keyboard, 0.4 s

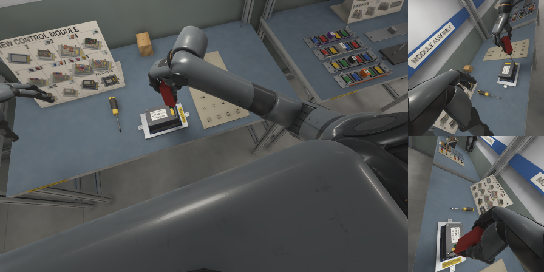R -132 508 401, 2 100 2, -93 1 36, 36, tips 16 19 124, 26 70 125, 6 73 124, -15 70 120. L -460 415 239, 0 100 0, -34 0 -94, 96, tips 17 16 120, 29 -109 121, 6 -110 123, -18 -110 119. Base. Head -20 66. Camera 1637, 0 91 40, 100 0 0

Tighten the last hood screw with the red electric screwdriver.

R> d1 r6 q11 x15 thumb 0 -1 0 index 0 -2 -1 middle 0 -1 -1
